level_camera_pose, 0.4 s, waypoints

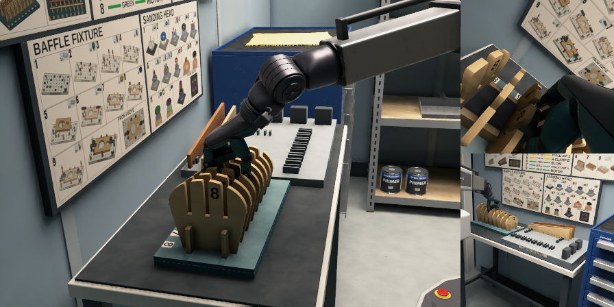R -25 395 888, 0 100 0, -96 -1 28, 29, tips 15 13 122, 15 83 123, 7 33 70, -8 29 65, -18 31 57. Base. Camera 518, -1 36 93, 100 4 0
R494599472500600500404499528029t500500500i500500500m500500500r500500500l500500500 B500500500

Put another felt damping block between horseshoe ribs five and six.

R494599472500600500404500527040t500493500i500505500m499503517r499502509l500500510
